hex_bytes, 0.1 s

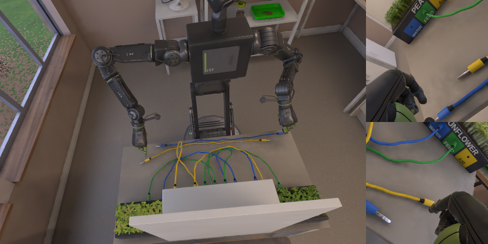R -307 993 515, -11 98 13, 7 14 -99, 68, tips 15 -11 123, 15 101 125, 7 43 75, -10 40 66, -22 39 60. L 445 980 577, 19 98 1, -5 0 100, 12, tips 17 -28 106, 17 -66 108, 6 -44 74, -10 -40 66, -21 -39 60. Base. Camera 1035, -8 83 55, 100 10 0

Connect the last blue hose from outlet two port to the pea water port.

8727EF7BF7DA7EC8078338008117E88007EC7F7800800800800800800800800800800800800800800800DF7800800800800800800800800800800800800800800800800800800
